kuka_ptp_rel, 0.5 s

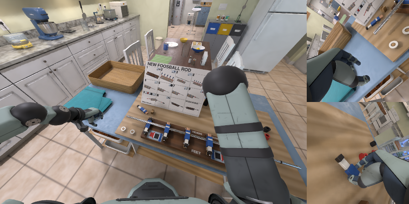R joints 124 -11 -39 115 -2 -4 71, 419 -458 863, -1 0 -100, 13 -99 0, 9, tips 13 23 104, 13 54 105, 6 36 56, -8 34 51. L joints 156 71 27 128 48 3 -59, 438 287 936, -1 0 -100, -94 35 1, 21, tips 12 -16 104, 12 -63 105, 5 -37 63, -9 -34 55. Torso joints 680. Base. Camera 134 -1 1412, 68 -2 -74, -2 -100 0

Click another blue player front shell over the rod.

R: PTP_REL {A1 12.80, A2 3.44, A3 3.97, A4 14.85, A5 -9.41, A6 23.03, A7 -42.02}
R: GRIP(0.0)
R: SET_middle({middle_x 0.1, middle_y 1.1, middle_z -3.0})
R: SET_ring({ring_x 0.0, ring_y 1.0, ring_z -3.7})
L: PTP_REL {A1 -0.25, A2 -0.14, A3 0.01, A4 -0.09, A5 -0.20, A6 0.07, A7 -0.02}
L: GRIP(21.4)
